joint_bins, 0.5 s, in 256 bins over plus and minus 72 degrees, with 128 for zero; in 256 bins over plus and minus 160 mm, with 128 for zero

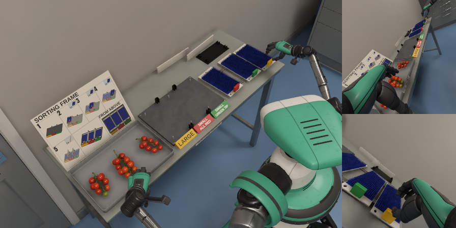R joints 17 54 29 70 86 -55 -47, 537 -637 954, 50 4 -86, 86 6 50, 34, tips 15 23 124, 21 71 125, 4 73 125, -12 73 122, -28 76 109. L joints 78 113 -61 111 136 -65 -50, 382 419 1065, 12 -12 -98, -69 70 -17, 96, tips 15 12 123, 21 -106 124, 4 -106 125, -13 -107 122, -28 -104 102. Torso joints 230. Base. Camera -116 697 2189, 48 -41 -78, -70 -72 -5

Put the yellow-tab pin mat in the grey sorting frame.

125 128 131 130 128 126 129 97 128 125 129 128 130 128 128 128 128 128 128 128 128 128 128 128 128 128 128 128 128 128 255 128 128 128 128 128 128 128 128 128 128 128 128 128 128 128 128 128 128 128
